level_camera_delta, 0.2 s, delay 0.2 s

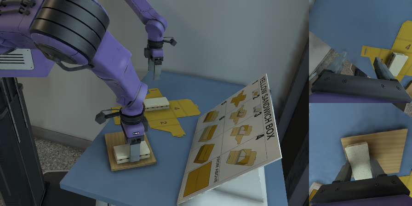R -40 561 611, 1 100 1, -32 0 95, 52. L 25 509 1078, 0 100 1, 28 1 -96, 83. Base. Camera 592, 3 53 85, 100 -5 0

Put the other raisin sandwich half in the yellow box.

R519476547500501500497 L500500500 B500500500
